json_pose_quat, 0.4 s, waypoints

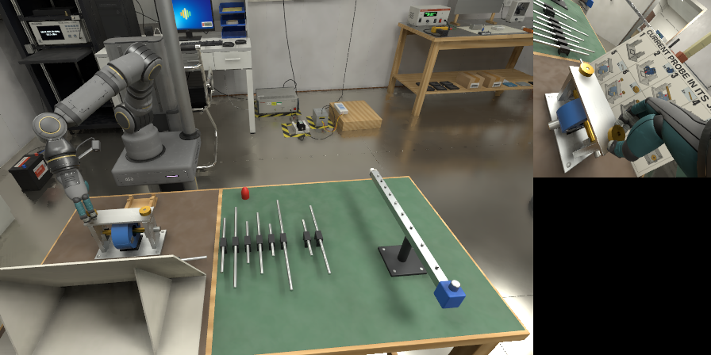R 516 0 134, 0 0 -100, 91 41 0, 21, tips 11 22 104, 18 56 105, 4 56 105. Base. Camera 1095 401 637, -80 5 -60, 9 100 -2
{"arm": {"position": [0.516, 0.000, 0.134], "rotation": [0.002, -0.542, -0.840, 0.000], "gripper": 0.021, "thumb": [0.011, 0.022, 0.104], "index": [0.018, 0.056, 0.105], "middle": [0.004, 0.056, 0.105]}, "base": [0.000, 0.000, 0.000]}

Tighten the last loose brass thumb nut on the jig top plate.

{"arm": {"position": [0.517, 0.001, 0.134], "rotation": [0.001, -0.853, -0.521, 0.000], "gripper": 0.006, "thumb": [0.015, 0.037, 0.100], "index": [0.018, 0.046, 0.102], "middle": [0.004, 0.052, 0.104]}}
